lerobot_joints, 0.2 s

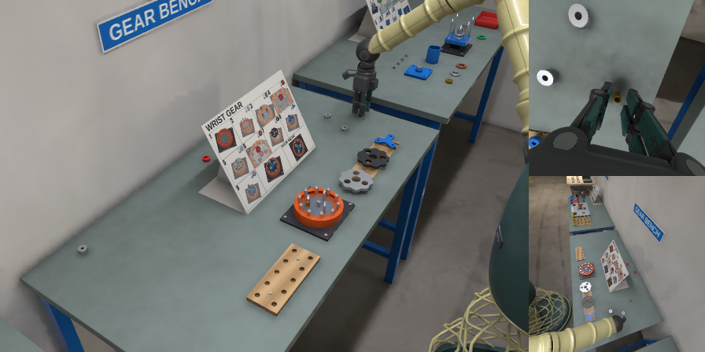R joints 159 45 -25 98 -38 -48 9, 581 -721 40, -1 0 -100, -42 -91 0, 26. Torso joints 554. Base. Camera 569 972 1019, 18 -76 -62, -98 -22 -1
{"j1.pos": 159.2, "j2.pos": 44.5, "j3.pos": -24.5, "j4.pos": 97.5, "j5.pos": -37.7, "j6.pos": -47.6, "j7.pos": 8.8, "grip.pos": 23, "t1.pos": 554.0, "forward.pos": 0.0, "left.pos": 0.0, "turn_left.pos": 0.0}

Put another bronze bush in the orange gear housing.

{"j1.pos": 158.7, "j2.pos": 45.3, "j3.pos": -24.1, "j4.pos": 97.6, "j5.pos": -38.8, "j6.pos": -47.1, "j7.pos": 9.5, "grip.pos": 23, "t1.pos": 555.5, "forward.pos": 0.0, "left.pos": 0.0, "turn_left.pos": 0.0}
